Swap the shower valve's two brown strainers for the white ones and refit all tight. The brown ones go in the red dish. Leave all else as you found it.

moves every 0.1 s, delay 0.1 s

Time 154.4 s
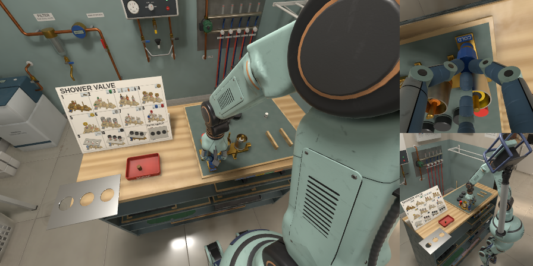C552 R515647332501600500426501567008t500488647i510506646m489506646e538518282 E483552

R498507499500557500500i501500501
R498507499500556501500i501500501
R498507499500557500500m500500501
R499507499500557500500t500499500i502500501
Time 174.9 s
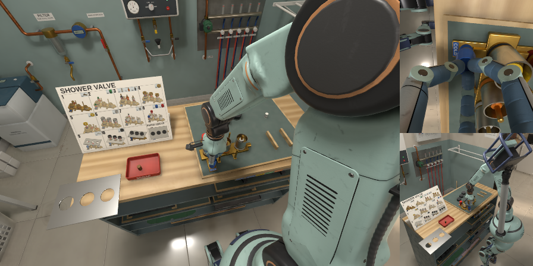C552 R515648332500600500538500592007t500489646i511504646m492507646e538518283 E483552

R500507500500554499500t500496502i501506502
R500507500500553499500t500495502m493498502
R500507500500550499500i501507502
R500507500500533500500
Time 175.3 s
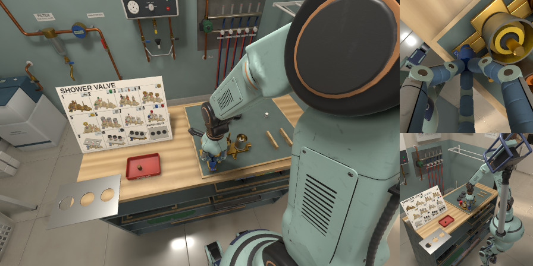C552 R515648332500600500588500547007t500489646i511504646m491506646e538518283 E483552

Rt500495502i501507502m493499502
Rt500497501
Rt500500499m494500503
R500505499t500501500
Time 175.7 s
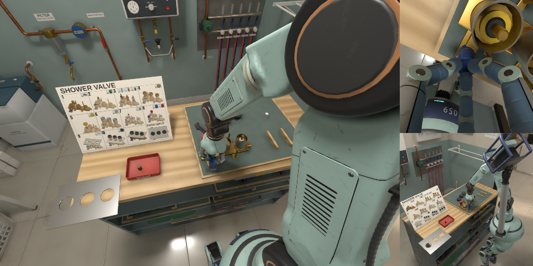C552 R515648332500600500598500521009t500485648i510505646m489506646e538518283 E483552

R500500499t500501500i503508503m494500503
R500494499t500495500i510511503m487504503
R500494500t500486499i519514501m479510501
R500497500500501500500t500487499i514505499m488509499
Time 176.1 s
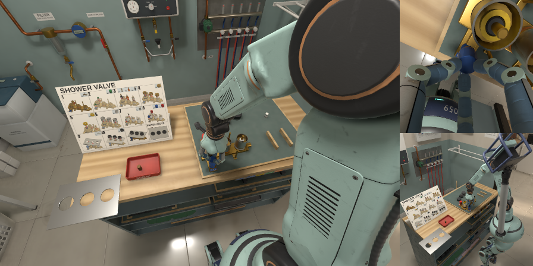C552 R515646331500600500598500521022t500483647i515514648m481507649e538518281 E483552

Ri507499498m496505498
R500500500i501496499m502502499
Rm503500499
R500501500
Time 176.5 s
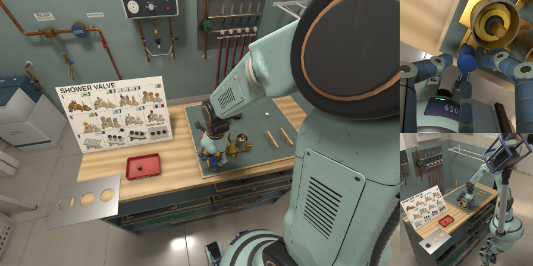C552 R515646331500600500598500520042t500472646i525515647m474514647e538517281 E483552

R500506500
R500511500
R501514500
R501513500
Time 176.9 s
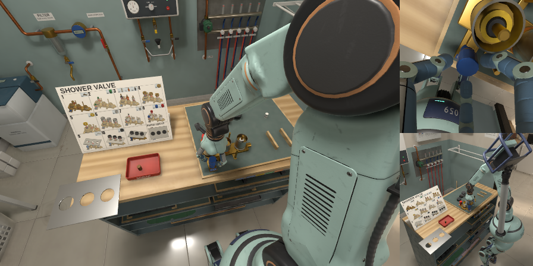C552 R515650331500600499598500520041t500472646i525515647m475514646e537519284 E483552

R500508500
hold
hold
Rt500504500i495497500m504498500
hold
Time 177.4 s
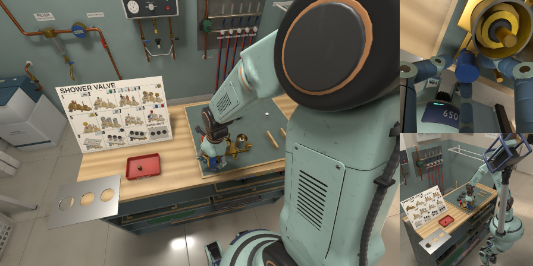C552 R515652331500600500598500520041t500472646i525515647m475514646e537520285 E483552

Rt500504500i495497500m504498500
Rt500504500i495497500m504498500
Rt500504500i495497499m504498500
Rt500504500i499499499m502499500
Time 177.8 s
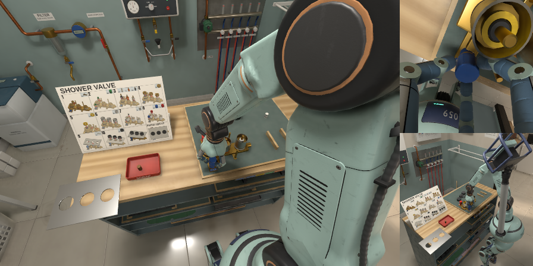C552 R515652331500600500598500520031t500477646i520512647m480512647e537520285 E483552

Rt500499500i498499499
Rt500512495i482490491m516491492
Rt500523487i469482479m529483480
Ri469482479m529483480
hold
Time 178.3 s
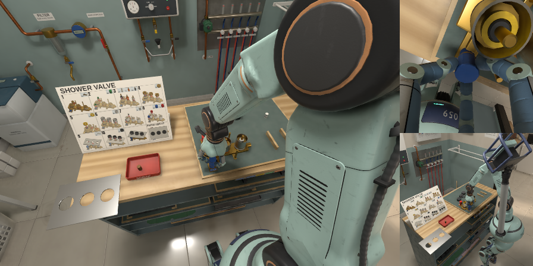C552 R515652331500600500598500520025t500480646i518510647m482511646e536520285 E483552

Rt500521489m528484481
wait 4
R500498499
hold
hold
R500498499500503500500t500525485i465481474m533481475
R500498499500506500500t500528483i462479470m536479471
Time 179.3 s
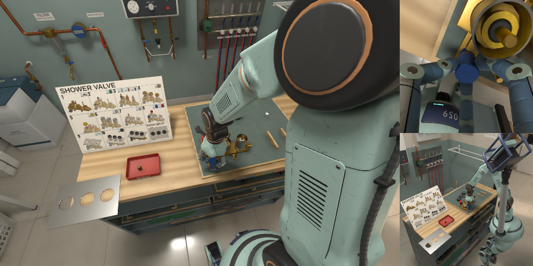C552 R515652331500600500598500519025t500481645i518510646m482511646e537520285 E483552

R500498499500507500500t500529481i461479467m537478469
R500498499500507500500
R500498500500507500500t500529482
R500498500499507500500i459481468m535477470
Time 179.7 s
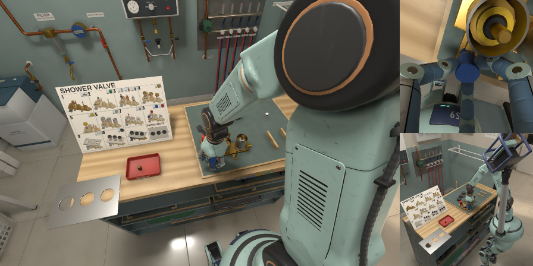C552 R515652331500600500600500510024t500481645i519509646m484512646e537520285 E483552

R500498500499507500500
R500498500500507500500
R500498500500507500500
R500498500500507500500
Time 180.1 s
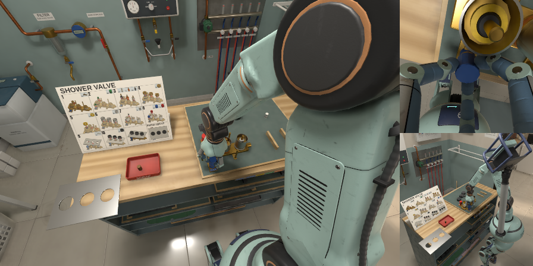C552 R515652331500600500600500499024t500481645i519509646m484512646e536520286 E483552

R500498500500507500500
R500498500500507500500
R500498500500507500500i458483468m534475470
R500498500500508500500
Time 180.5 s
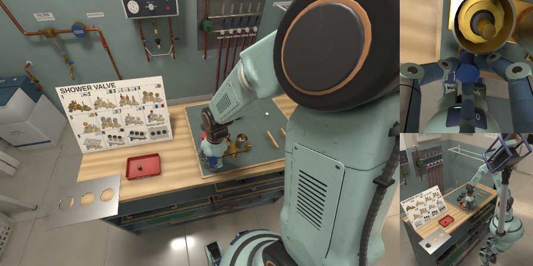C552 R515652331500600500600500490024t500481645i519509646m484512646e536520285 E483552

R500498500500508500500
R500498500500507500500
hold
hold
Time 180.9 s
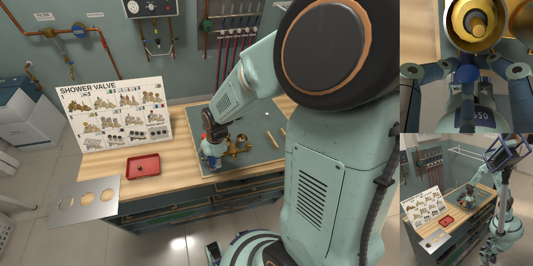C552 R515652331500600500598499481024t500481645i519509646m484512646e536520285 E483552

hold
Rt501529482i457484467m533474469
hold
hold
hold
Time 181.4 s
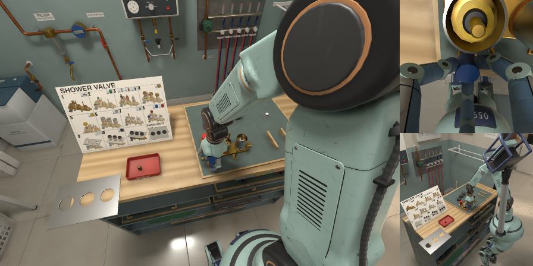C552 R515652331501600500598499481024t500481645i519509646m484512646e536520285 E483552

hold
R500497499t501529482i457485467
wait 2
Rt500515493i476490488m519485488
Rt500499500i500499500m501500500
Rt500498500i501501500m498501500
Rt500496500i503502500m497502500
Rt500495500i503504499m495502500
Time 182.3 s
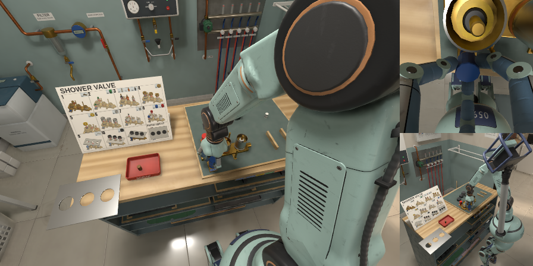C552 R515652331500600500598500481029t500479646i522509647m482513647e536519285 E483552

Rt500494501i503505499m494501500
Rt500496501i502505499m496500500
hold
R501500500500495500500i501504500m499500500
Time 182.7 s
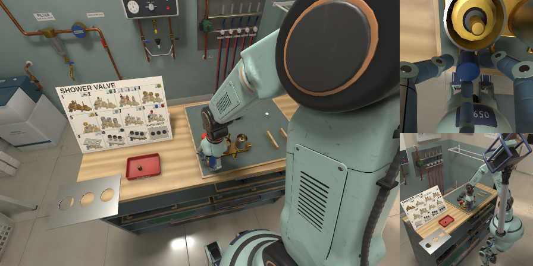C552 R515652331500600500598500480039t500473646i525513646m477514646e537519285 E483552

R501500500500484500500i500503500
R500500500499476500500
R500500500499473500500i499500500
R500500500500479501500i499498500
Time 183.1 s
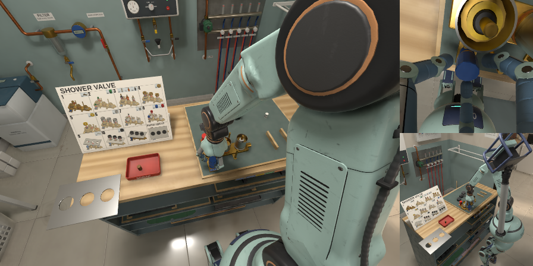C552 R515652331501600499600499501041t500472647i525516646m476514646e537519285 E483552

hold
R500500500500498500500
hold
Rt500505500i497498500m504497500
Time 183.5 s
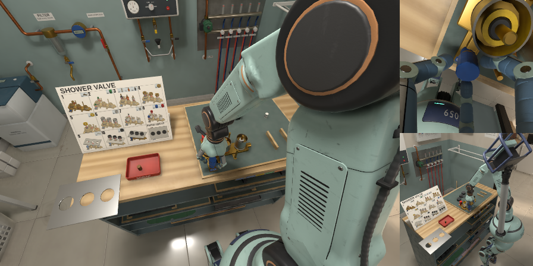C552 R515652331500600499598500520040t500472647i524514646m476514646e537519285 E483552

hold
Rt500505500i497498500
Rt500505500i497498501m504498500
Rt500505500i497498500m504498500
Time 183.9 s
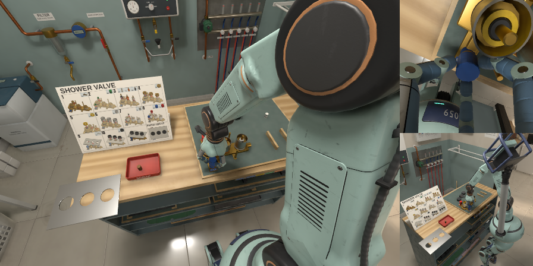C552 R515652331500600499598500520032t500477647i522513646m479512646e537519285 E483552

Rt500501500i501500500m504498500
Rt500507497i492495496m508495496
Rt500519490i476486486m523487486
Rt500524486i470483481m528484480
Rt500523487
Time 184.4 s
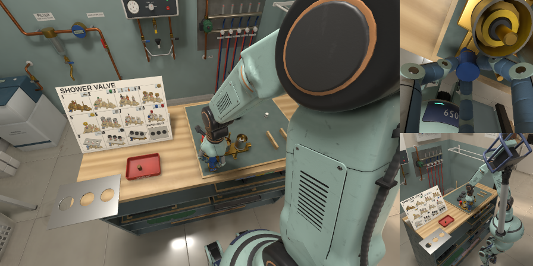C552 R515652331500600499598500520026t500480646i520511646m482510646e537519285 E483552

hold
Rt500522488m527485482
hold
R500500500
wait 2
R501500501500503500500
R501500500500505500500
R500500500500506500500t500524487i471483481m529484480
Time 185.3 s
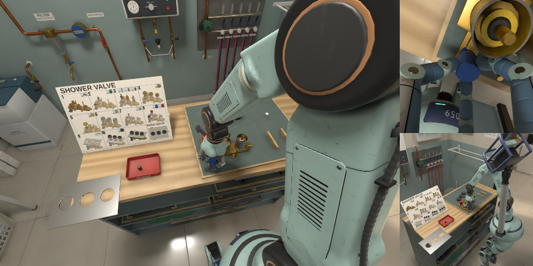C552 R515652331500600499599500517025t500481646i519511646m482510646e537520285 E483552

R500500500500507500500t500525485i469482478m531483477
R500500500500507500500t500526485i468482478m531482477
R500500501500507500500t500528484i465482475m532480475
R500500501500507500500t500530481i461481471m534478471
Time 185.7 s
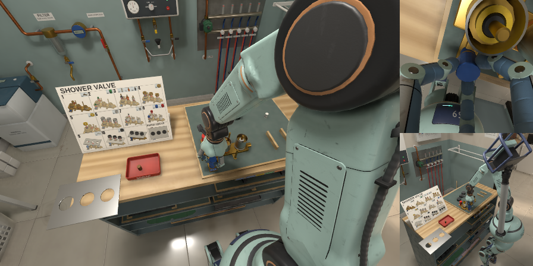C552 R515652331500600499600500507025t500481646i521509646m484511645e537520285 E483552

R500500501500507500500m534477471
R500500501500507500500i460483470
R500500501500507500500i460484471m532476471
R500500501500507500500
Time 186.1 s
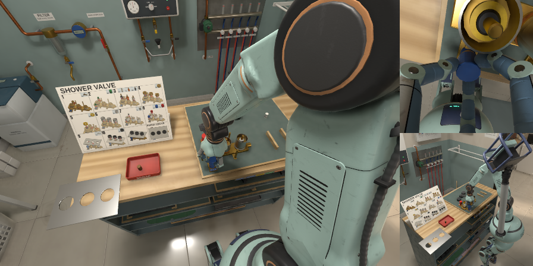C552 R515652331500600499600500497024t500481645i522508645m486512645e537520285 E483552

R501499502500507500500
R501499502500507500500i458486471m530474472
R500499502501508500500
R501499502501508500500
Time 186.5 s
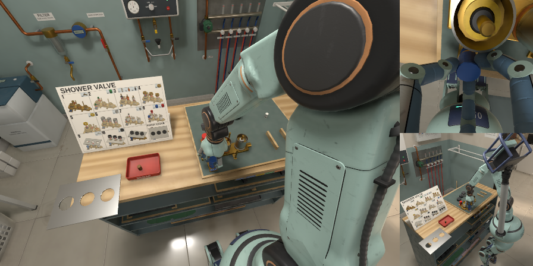C552 R515652331500600499599500488024t500481645i522507645m486512645e537520286 E483552

R501499502500507500500t501530481i457487470m530473472
R501499502500505500500
Rt501530481i457488470m528472472
hold
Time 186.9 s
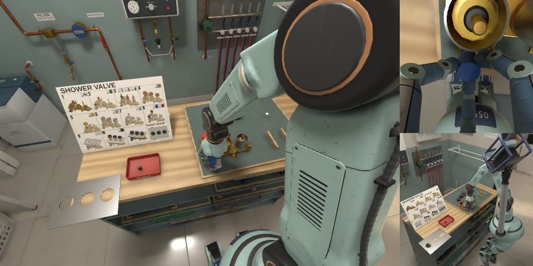C552 R515652331500600499598500481024t500481646i522507646m486513645e537520286 E483552

hold
Rt501530481i456489470m528471472
hold
Rt501530481i456490469m527470472
hold
Rt501524487i463489477m525476479
Rt500509496i487496495m509491495
Rt500499500i501500500m499500500
Rt500497500i502502500m497501500
Rt500496500i503503500m496502500
